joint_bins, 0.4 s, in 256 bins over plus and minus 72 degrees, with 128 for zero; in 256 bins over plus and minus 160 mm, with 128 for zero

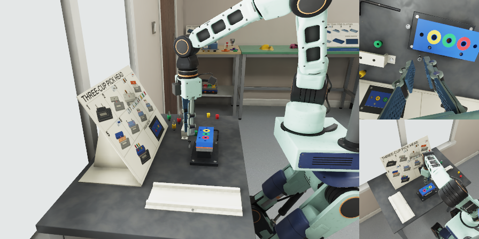R joints 111 -35 103 114 38 63 -49, 436 64 930, -1 0 -100, -40 92 0, 22. Torso joints 280. Camera 389 923 1314, 9 -92 -38, -100 -8 -2

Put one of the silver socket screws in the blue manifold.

129 127 129 128 129 127 127 41 128
